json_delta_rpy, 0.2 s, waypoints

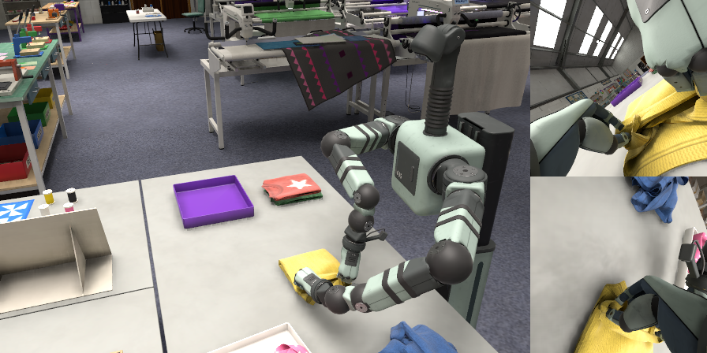R 351 133 32, 9 -54 -84, 30 82 -49, 0, tips 13 33 103, 14 46 104, 6 37 53, -8 36 47. L 480 152 35, 9 -57 -82, -43 72 -55, 0, tips 12 -33 104, 14 -47 105, 6 -37 53, -8 -36 47. Base. Camera 734 1169 893, -13 -89 -44, -99 16 -3

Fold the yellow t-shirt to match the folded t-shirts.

{"right": {"position": {"x": 0.0, "y": 0.0, "z": 0.1}, "thumb": {"thumb_x": 0.0, "thumb_y": -2.0, "thumb_z": 1.0}, "index": {"index_x": -1.0, "index_y": 2.0, "index_z": 1.0}, "middle": {"middle_x": 0.0, "middle_y": -1.0, "middle_z": 4.0}, "ring": {"ring_x": 0.0, "ring_y": -2.0, "ring_z": 5.0}}, "left": {"position": {"x": -0.1, "y": 0.6, "z": 0.2}, "thumb": {"thumb_x": 1.0, "thumb_y": 0.0, "thumb_z": 0.0}, "index": {"index_x": 0.0, "index_y": 1.0, "index_z": 0.0}, "middle": {"middle_x": 0.0, "middle_y": 1.0, "middle_z": 4.0}, "ring": {"ring_x": 0.0, "ring_y": 1.0, "ring_z": 4.0}}, "base": {"forward": 0.1, "left": -0.1, "turn_left": 0.0}}
